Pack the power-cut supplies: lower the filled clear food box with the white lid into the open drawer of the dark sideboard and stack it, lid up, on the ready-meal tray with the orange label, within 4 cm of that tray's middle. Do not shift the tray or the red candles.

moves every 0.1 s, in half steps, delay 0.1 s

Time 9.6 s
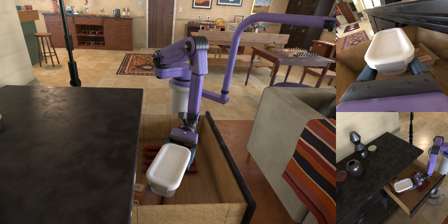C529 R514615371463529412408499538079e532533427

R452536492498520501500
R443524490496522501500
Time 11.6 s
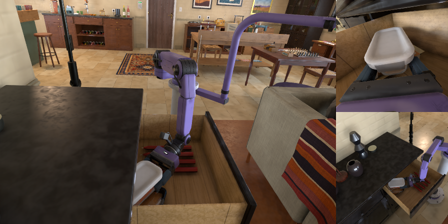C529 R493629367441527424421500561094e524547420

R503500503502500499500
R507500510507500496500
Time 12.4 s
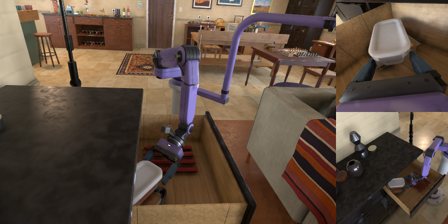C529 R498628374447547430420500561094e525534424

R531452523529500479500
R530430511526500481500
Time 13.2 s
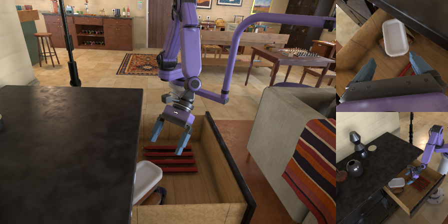C529 R507599378464580453421500561094e519496440

R499474496506500495500
R499490498
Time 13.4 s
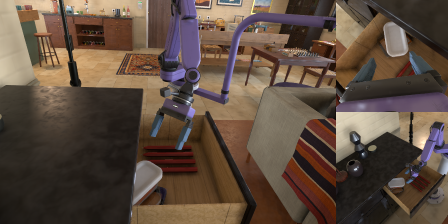C529 R507594377466583455421500561094e518493443

hold
hold
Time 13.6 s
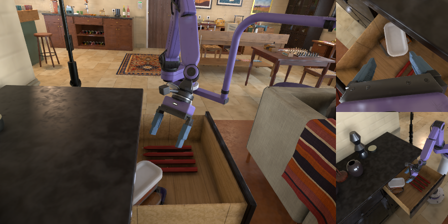C529 R507592377467584456421501561094e518492444

hold
hold
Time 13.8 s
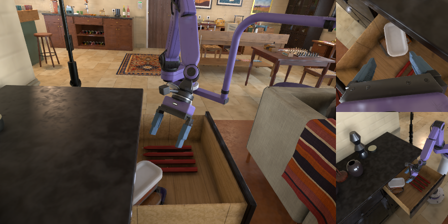C529 R507592377467584456421501561094e518492444

hold
hold
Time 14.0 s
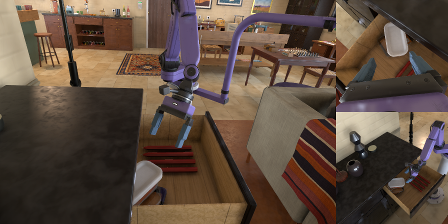C529 R507592377467583456421500561094e518492444

hold
hold
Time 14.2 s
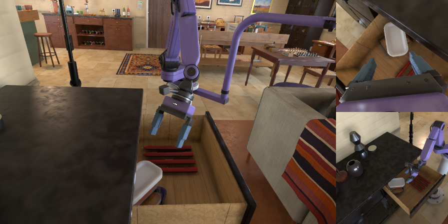C529 R507592377467583456421500561094e518492444

hold
hold
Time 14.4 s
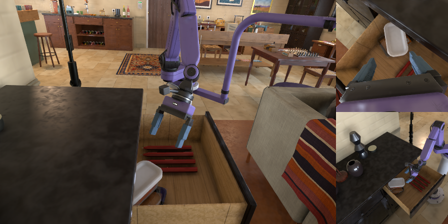C529 R507592377467583456421500561094e518492444

done
